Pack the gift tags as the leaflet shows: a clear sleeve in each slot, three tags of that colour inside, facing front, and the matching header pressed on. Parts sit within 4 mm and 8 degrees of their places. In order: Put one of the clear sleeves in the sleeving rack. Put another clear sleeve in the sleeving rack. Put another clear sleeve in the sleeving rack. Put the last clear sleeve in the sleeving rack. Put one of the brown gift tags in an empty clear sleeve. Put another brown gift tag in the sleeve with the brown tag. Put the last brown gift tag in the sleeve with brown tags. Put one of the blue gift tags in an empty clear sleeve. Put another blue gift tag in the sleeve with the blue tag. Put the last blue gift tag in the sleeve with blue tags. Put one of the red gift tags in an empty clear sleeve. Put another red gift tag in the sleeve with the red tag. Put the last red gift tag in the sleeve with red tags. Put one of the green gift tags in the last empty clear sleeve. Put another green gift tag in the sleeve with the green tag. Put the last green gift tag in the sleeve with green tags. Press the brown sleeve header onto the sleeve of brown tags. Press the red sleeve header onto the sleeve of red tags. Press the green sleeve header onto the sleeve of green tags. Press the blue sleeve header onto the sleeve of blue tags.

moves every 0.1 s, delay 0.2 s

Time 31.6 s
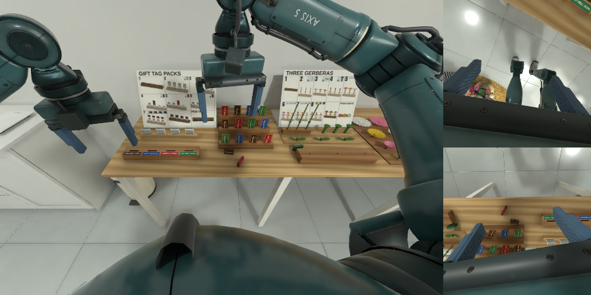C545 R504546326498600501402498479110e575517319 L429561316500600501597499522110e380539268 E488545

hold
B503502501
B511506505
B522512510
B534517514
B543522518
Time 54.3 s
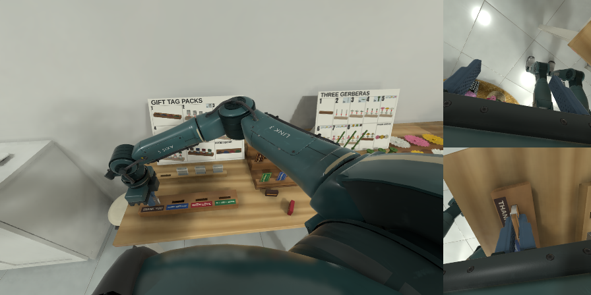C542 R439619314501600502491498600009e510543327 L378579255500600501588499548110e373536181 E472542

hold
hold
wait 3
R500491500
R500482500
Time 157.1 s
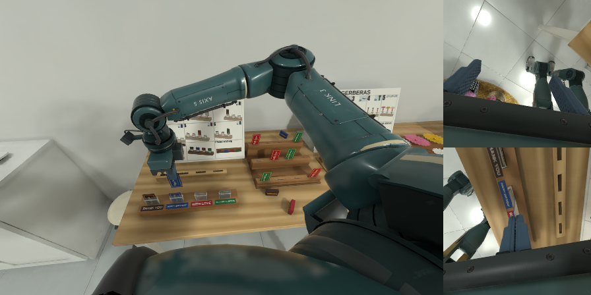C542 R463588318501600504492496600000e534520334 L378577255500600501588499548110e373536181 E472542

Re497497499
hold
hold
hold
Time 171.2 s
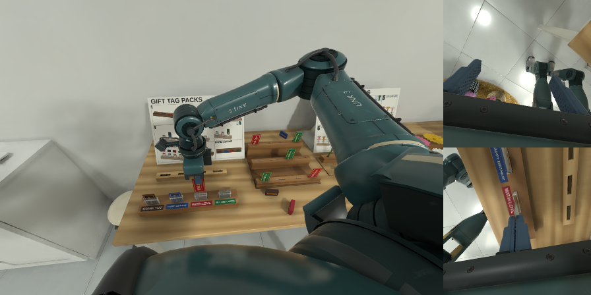C542 R482594319501600500491500600000e552521335 L378578255500600501588499548110e373536181 E472542

R499504499
R500504499
R500504500
hold
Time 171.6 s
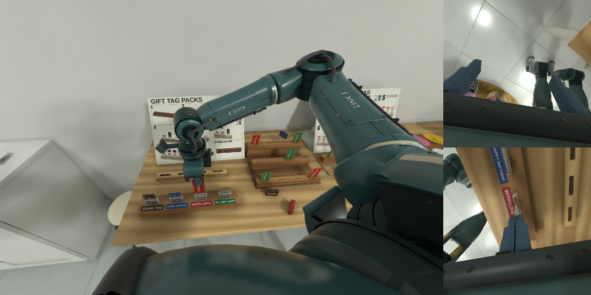C542 R482596318501600500491500600000e552522336 L378578255500600501588499548110e373536181 E472542

hold
hold
R500505500
R500510500
R501512500
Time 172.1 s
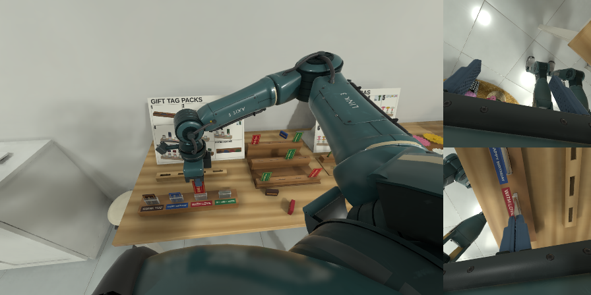C542 R482597319501600500491500600000e552522336 L378578255500600501588499548110e373536181 E472542

R501511500
R501512499
R501512499
R501512500
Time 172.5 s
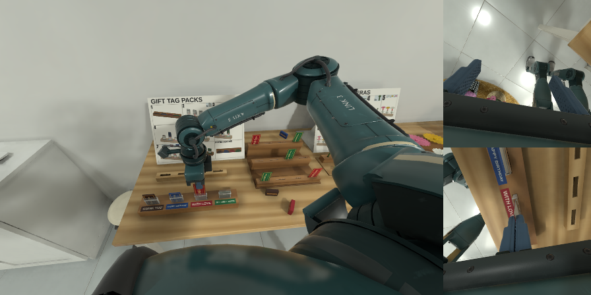C542 R482601319501600500491500600000e551525336 L378578255500600501588499548110e373536181 E472542

R500512500
R500512500
R500511500
R500507501
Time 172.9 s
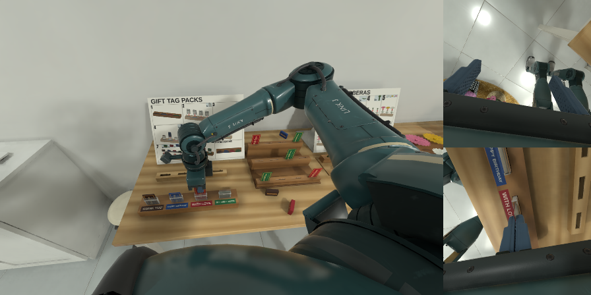C542 R482607318501600500491501600000e550528337 L378578255500600501588499548110e373536181 E472542

Re499498500
R500500500
hold
hold
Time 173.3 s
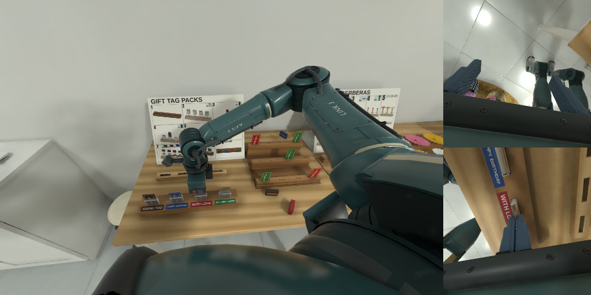C542 R482610319501600500491501600000e550529337 L378578255500600501588499548110e373536181 E472542

hold
R500500500500500500515
hold
hold
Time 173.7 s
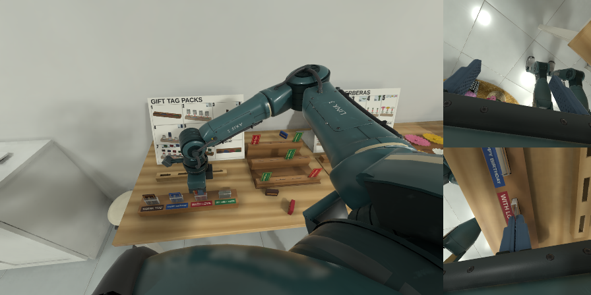C542 R482610318501600500491500600001e549529337 L378578255500600501588499548110e373536181 E472542

hold
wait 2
R500493500
R499486500
R499483500
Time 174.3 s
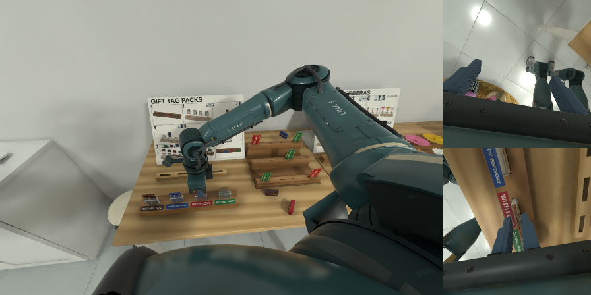C542 R482610318501600500491500600015e549529337 L378578255500600501588499548110e373536181 E472542

R500485499
R500490500
R500496500
hold
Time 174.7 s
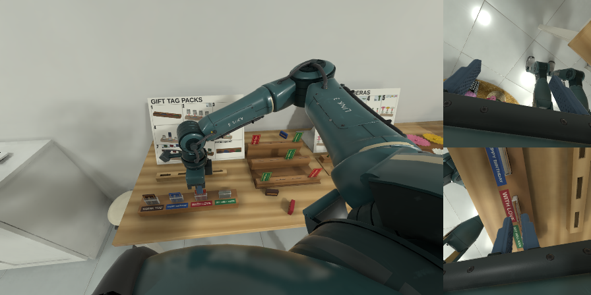C542 R482604318501600500491500600015e551526336 L378578255500600501588499548110e373536181 E472542

hold
hold
R515498503500500500504
R531496507
R544497511
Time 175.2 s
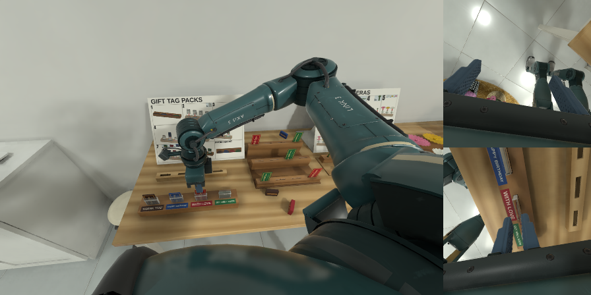C542 R482603318501600500491500600015e551525336 L378578255500600501588499548110e373536181 E472542

R550501512
R552502512e556502483
R552501511e556503478
R552501512e555506474 Le500498500
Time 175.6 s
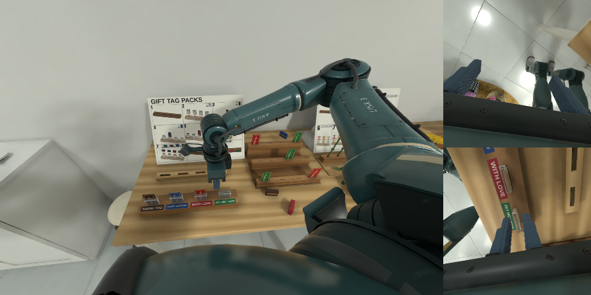C542 R498602322501600500491500600019e569526333 L378578255500600501588499548110e373536181 E472542

R553502513
R552502513
R551502513501500500500
R551501512
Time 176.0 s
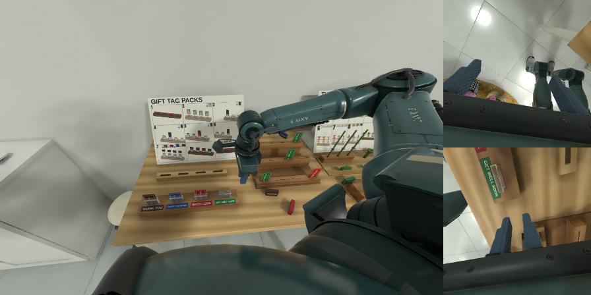C542 R520603327501600500491500600019e593529322 L378578255500600501588499548110e373536181 E472542

R552500511
R553500511
R554501510501500499500e527520454
R555502511e521521456 Le500500500
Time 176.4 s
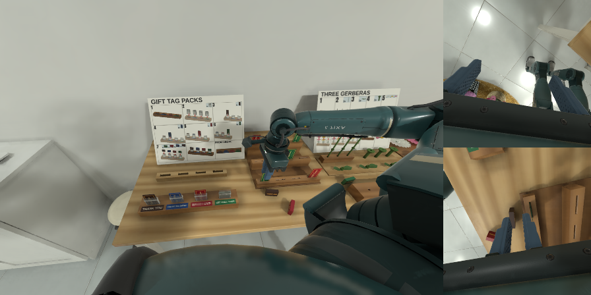C542 R540603332500600500491500600019e611535304 L378578255500600501588499548110e373536181 E472542

R555503512
R553502513
R554502512
R552500512e505509477
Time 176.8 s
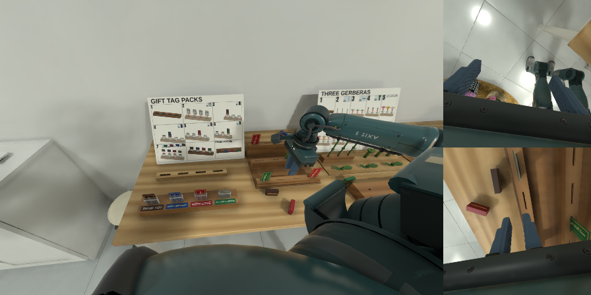C542 R565603337500600501491499600019e620543286 L378577255500600501588499548110e373536181 E472542

R549501512501500499500e503508482
R535503509e502505489
R519504505
R511504503
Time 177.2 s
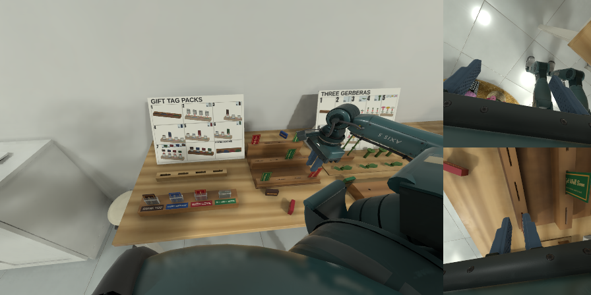C542 R587604342501600501491499600019e623547275 L378578255500600501588499548110e373536181 E472542

R510503503
R507503502500500500500
hold
R500500500
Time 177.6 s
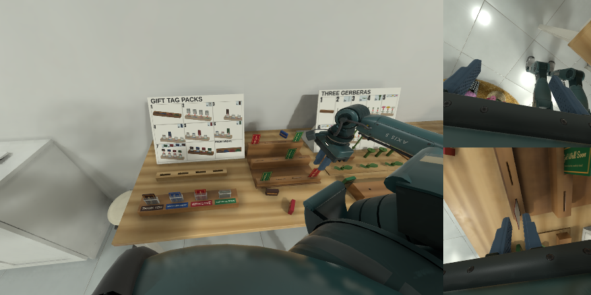C542 R594605343501600502491498600019e623546274 L378577255500600501588499548110e373536181 E472542

hold
hold
R500505500
R500510500
R500512500
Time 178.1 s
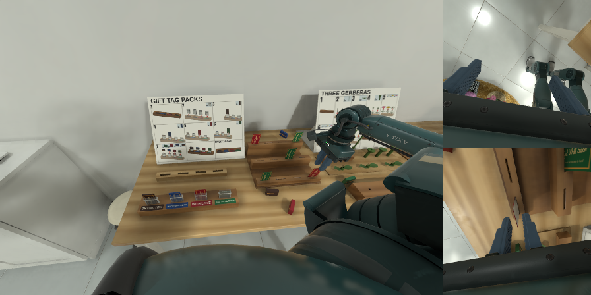C542 R595605344501600502491498600019e623546273 L378577255500600501588499548110e373536181 E472542

R499510500
R499506500
hold
hold
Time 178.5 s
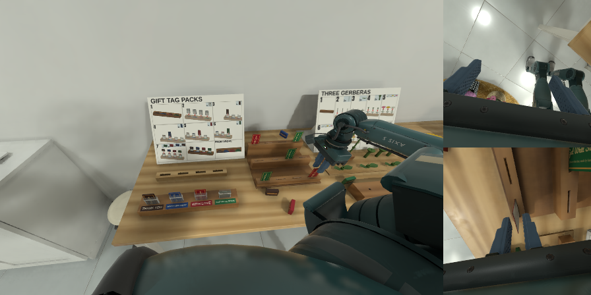C542 R595610344501600502491498600019e623546274 L378577255500600501588499548110e373536181 E472542

hold
R500500500500500500481
hold
hold
hold
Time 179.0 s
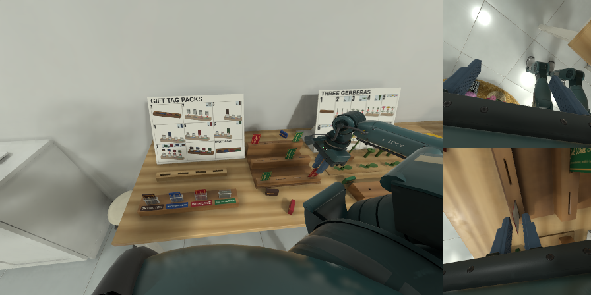C542 R595610344501600502491498600013e623546274 L378577255500600501588499548110e373536181 E472542

hold
hold
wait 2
R501495500
R501490500
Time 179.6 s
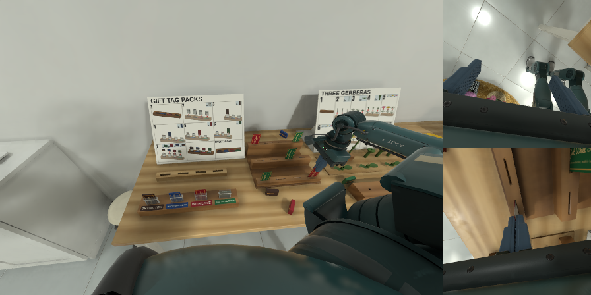C542 R595610344501600502491498600000e623546274 L378577255500600501588499548110e373536181 E472542

R500487500
R500485499e500504498
R498477498e500504497
R495468496e500503497
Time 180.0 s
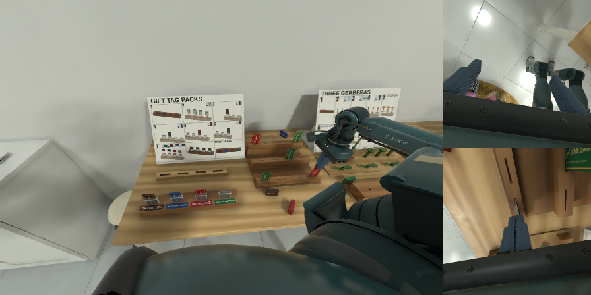C542 R595606344501600502491498600000e623546274 L378577255500600501588499548110e373536181 E472542

R493463495e500500499
R490466493e500500501
R473479491e499498508
R454491490e497495517
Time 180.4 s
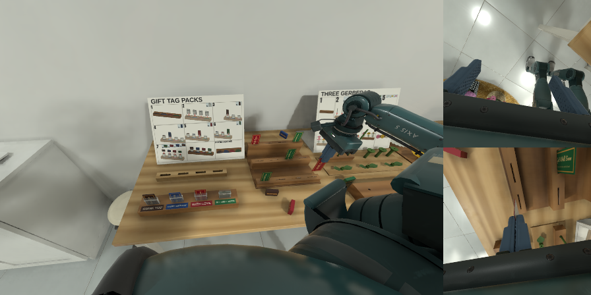C542 R593593342501600502491498600000e623547273 L378578255500600501588499548110e373536181 E472542

R444498489e495491524
R443499490499500500500e494488529
R444499489
R445499489
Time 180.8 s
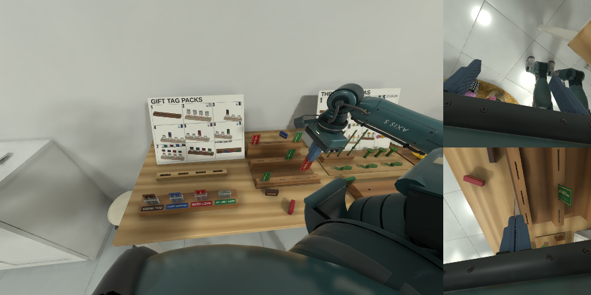C542 R574589338502600502491498600000e622546279 L378578255500600501588499548110e373536181 E472542

R445499489
R445500489
R443500488499500501500
R443499487
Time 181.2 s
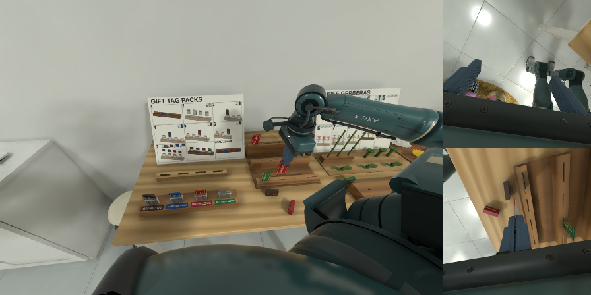C542 R551589333502600501491499600000e617538294 L378578255500600501588500548110e373536181 E472542

R443499488e460478545
R445500489e455478541
R445500489e450480538
R444500489e446484534
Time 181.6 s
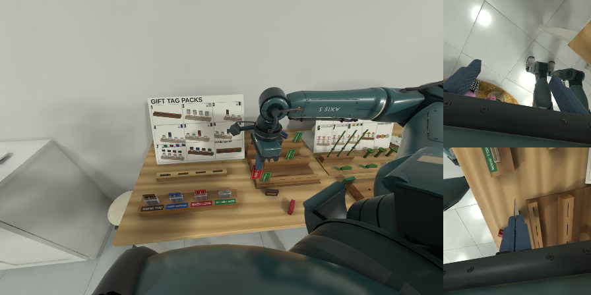C542 R527589328502600500491500600000e603530314 L378578255500600501588500548110e373536181 E472542

R444498489499500501500e443486530
R444498489e441488524
R443498489
R445499489
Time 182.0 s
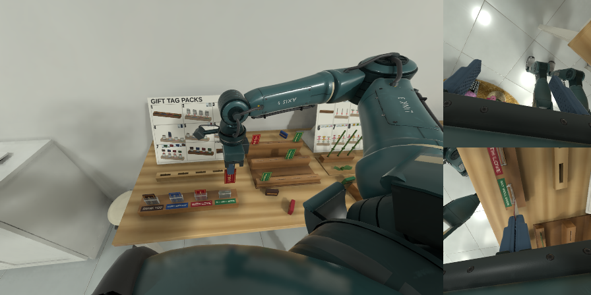C542 R504588323502600500491500600000e580523329 L378578255500600501588499548110e373536181 E472542

R461500492
R479503495
R489505498
R490505498
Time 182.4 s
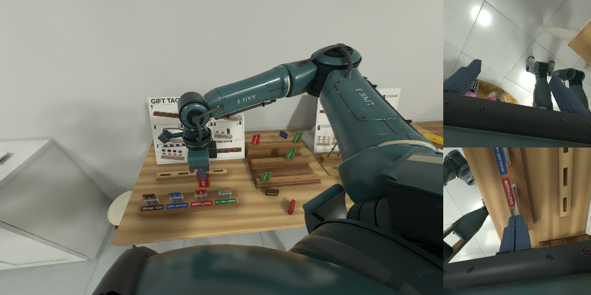C542 R485588319502600500491501600000e557519335 L378578255500600501588499548110e373536181 E472542

R493503499
hold
hold
hold
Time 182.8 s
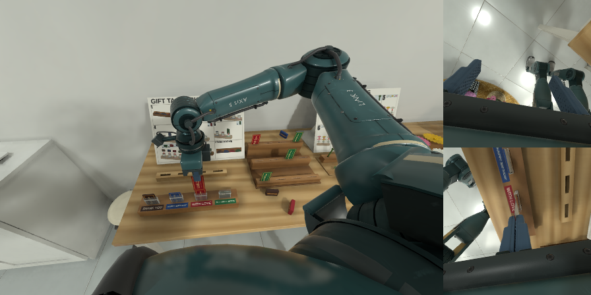C542 R481590318501600500491500600000e553520335 L378577255500600501588499548110e373536181 E472542

R500502500
R501503500
R501505499
R501507499
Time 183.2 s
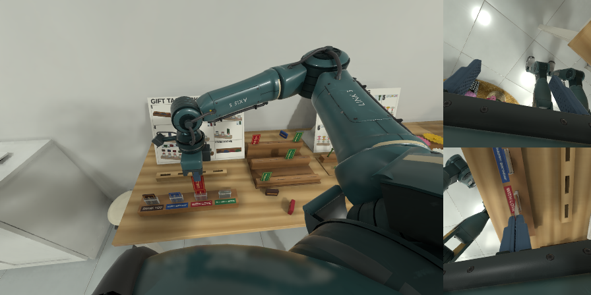C542 R481590318501600500491500600000e553520335 L378577255500600501588499548110e373536181 E472542

R500509500
R500508500
R500505500
hold
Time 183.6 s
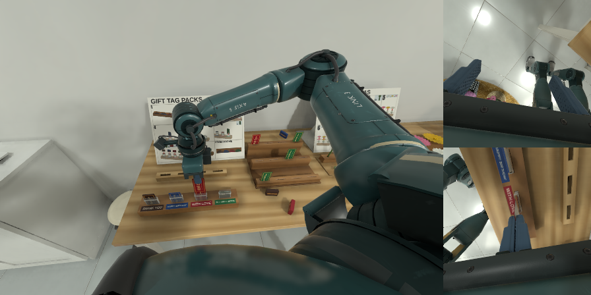C542 R482593318501600500491500600000e553522336 L378577255500600501588499548110e373536181 E472542

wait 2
R500500501
R500501501
R500502501
R499503501
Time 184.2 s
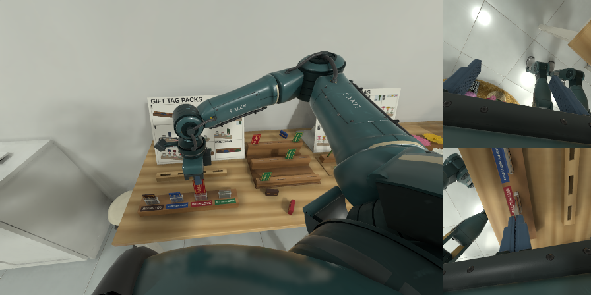C542 R482594318501600500491500600000e552522336 L378577255500600501588499548110e373536181 E472542

R499504501
R500504500
R501503499
R501503499
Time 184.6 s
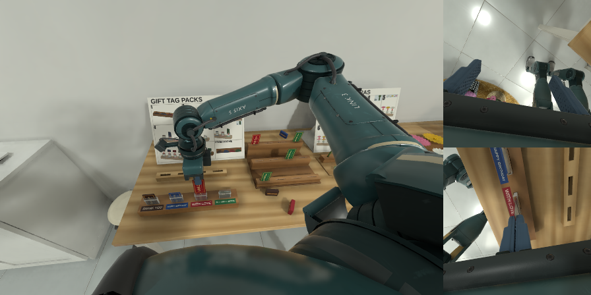C542 R481595319501600500491500600000e552523336 L378577255500600501588499548110e373536181 E472542

hold
hold
hold
R500504500
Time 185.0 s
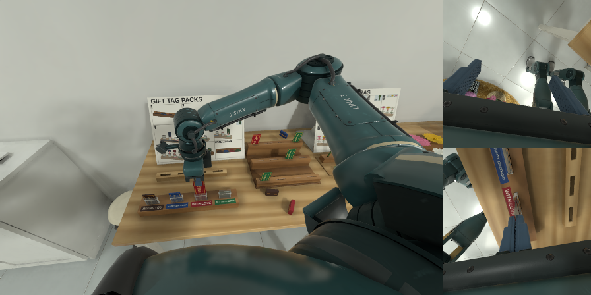C542 R482596318501600500491500600000e552524336 L378577255500600501588499548110e373536181 E472542

R500509501
R500512500
R500512500e498503501
R499511499e496502500
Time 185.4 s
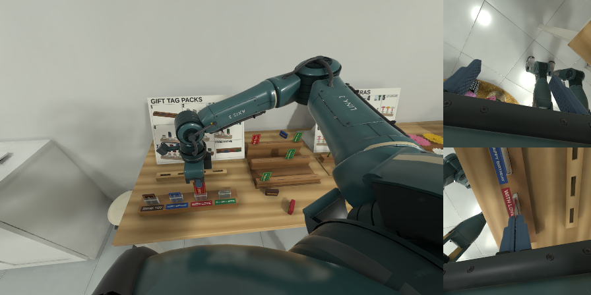C542 R482599319501600500491500600000e552525336 L378577255500600501588499548110e373536181 E472542

R499511500
R499511500
R499510500
R500507500
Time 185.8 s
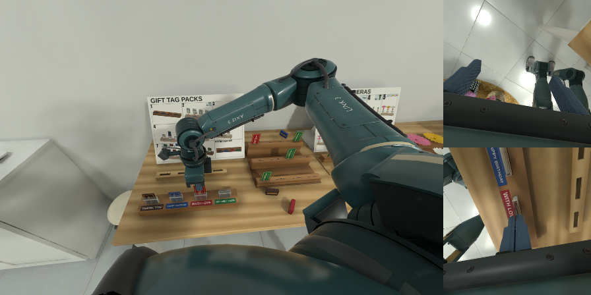C542 R481603318501600500491500600000e551526336 L378577255500600501588499548110e373536181 E472542

hold
hold
hold
R500500500500500500515
hold
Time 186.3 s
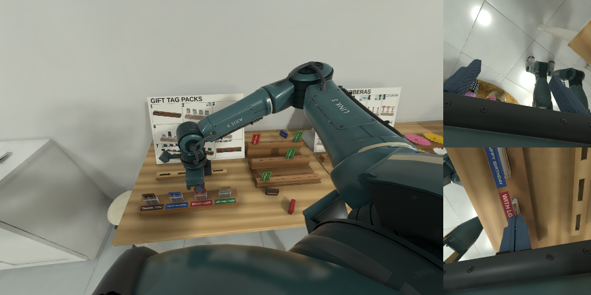C542 R481605318501600500491500600000e550527337 L378577255500600501588499548110e373536181 E472542

hold
hold
hold
hold
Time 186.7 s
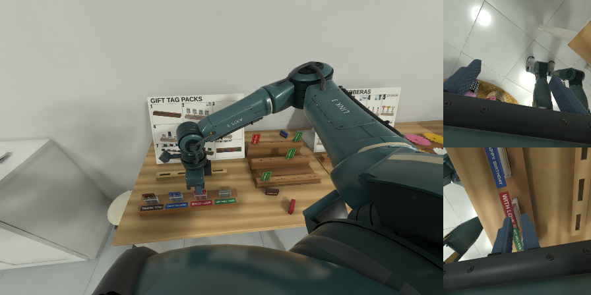C542 R481605318501600500491500600015e550527337 L378577255500600501588499548110e373536181 E472542

R500494500
R500488501
R500490501
R500496500
hold
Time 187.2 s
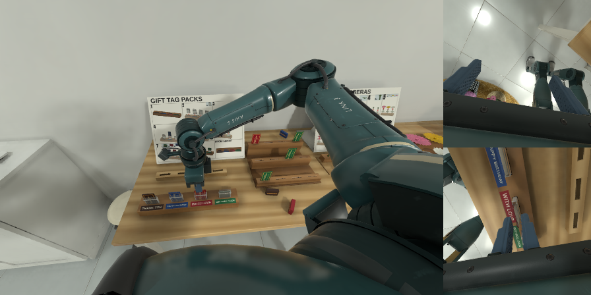C542 R481602319501600500491500600015e550526336 L378577255500600501588499548110e373536181 E472542

hold
R510498511500500500504
R521495522
R529494531
R532494535
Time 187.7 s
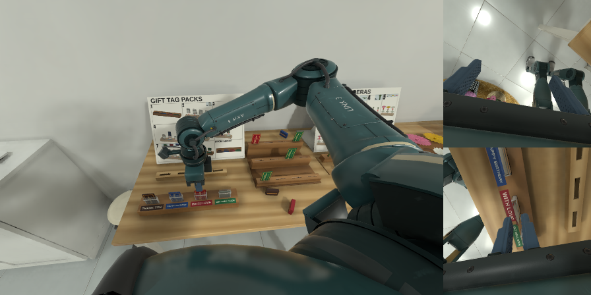C542 R483602320501600500491500600017e553526336 L378577255500600501588499548110e373536181 E472542

R533495537e535497492
R533494537
R533493537501500500500
R533493538
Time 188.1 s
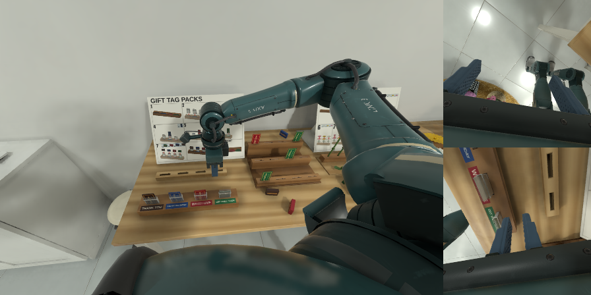C542 R496599334501600499491501600019e568525334 L378577255500600501588499548110e373536181 E472542

R533492538
R532492537501500500500
R533493537
R533494537e513499493
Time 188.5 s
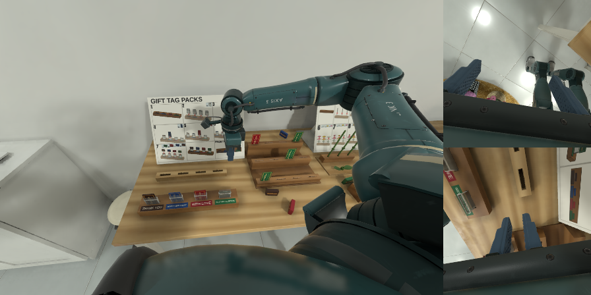C542 R510597350501600500491500600019e580526329 L378577255500600501588499548110e373536181 E472542

R533494537501500499500
R533494539
R534496540
R534499539
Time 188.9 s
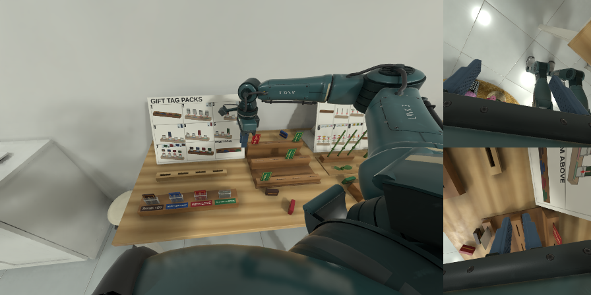C542 R524594366501600501491499600019e586526326 L378577255500600501588499548110e373536181 E472542

R525502528
R515504516501500500500
R509505509
R508505507
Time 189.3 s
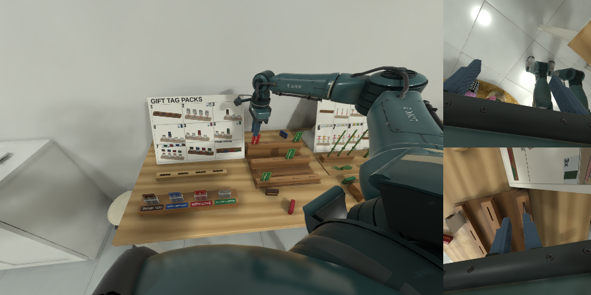C542 R537593381501600501491499600019e587528326 L378577255500600501588499548110e373536181 E472542

R505503504
hold
R500500500
hold
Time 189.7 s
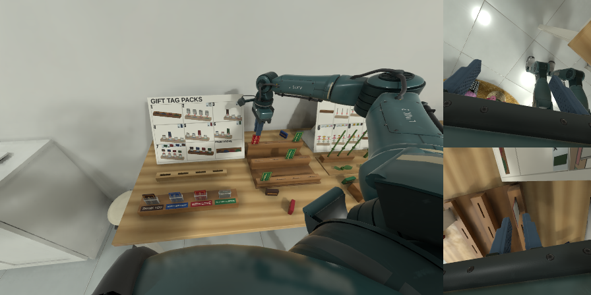C542 R540595384501600502491498600019e587529326 L378577255500600501588499548110e373536181 E472542

R500501500
R500506500
R499510500
R499513500
R499512500
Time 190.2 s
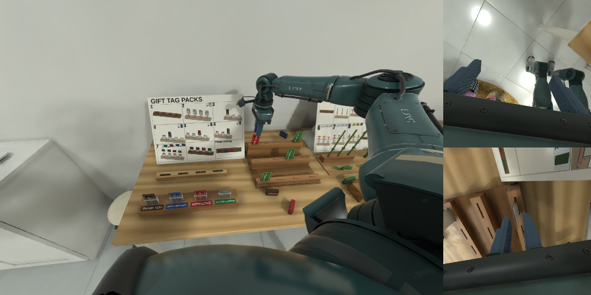C542 R540596384501600502491498600019e587529326 L378577255500600501588499548110e373536181 E472542

R500508499
hold
hold
hold
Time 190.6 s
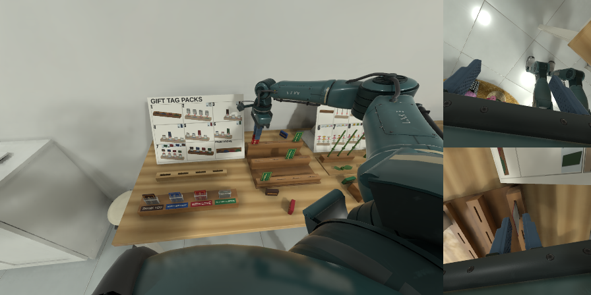C542 R540600384501600502491498600019e587531326 L378577255500600501588499548110e373536181 E472542

R500500500500500500481
hold
hold
hold
hold
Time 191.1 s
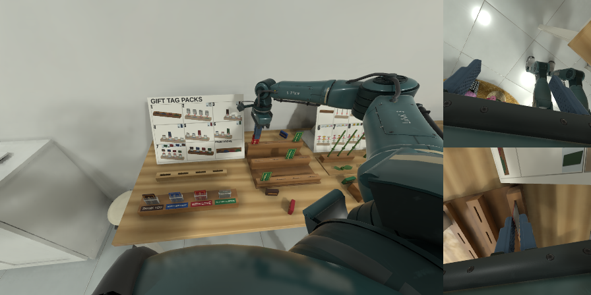C542 R540600384501600502491498600005e587531326 L378577255500600501588499548110e373536181 E472542

hold
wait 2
R500494500
R500489501e499493500
R500486501
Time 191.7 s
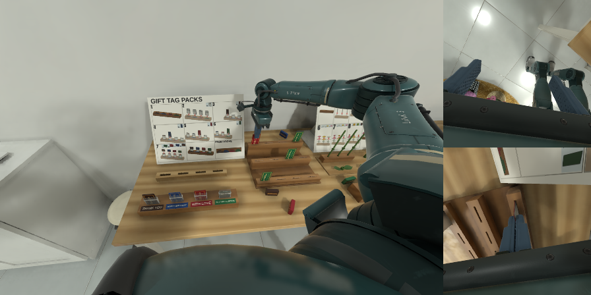C542 R540600384501600502491498600000e587531326 L378577255500600501588499548110e373536181 E472542

R500485500
R497478497
R494468495
R493463494
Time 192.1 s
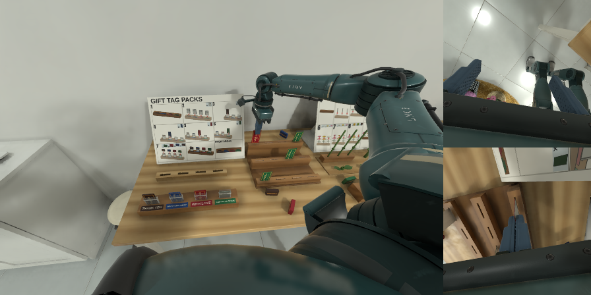C542 R540594384501600502491498600000e587528326 L378577255500600501588499548110e373536181 E472542

R492465493
R485478485
R478492477
R476500473
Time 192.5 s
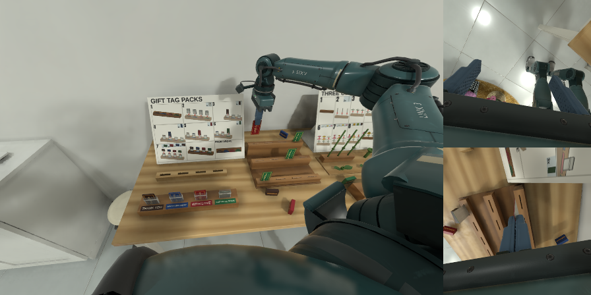C542 R536579381501600502491498600000e588524325 L378577255500600501588499548110e373536181 E472542

R475501472e498495501
R472502469e495494502
R469504465
R468506463
